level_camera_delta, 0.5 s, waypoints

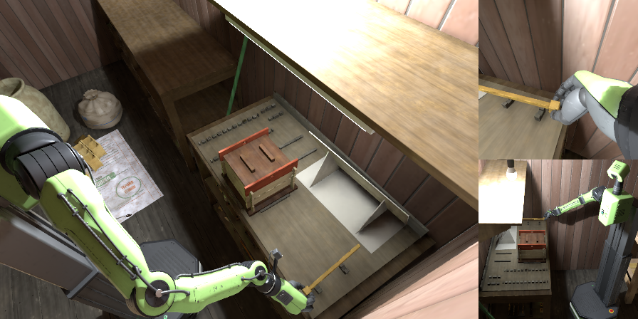R 136 965 191, 47 83 30, 57 -3 -82, 16, tips 16 31 124, 24 63 125, 6 62 125, -10 38 59. Base. Camera 1054, -6 80 60, 100 8 0

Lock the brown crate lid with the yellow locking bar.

R493448542503431500485t503528489i498486495m499487494r500500499 B500500500
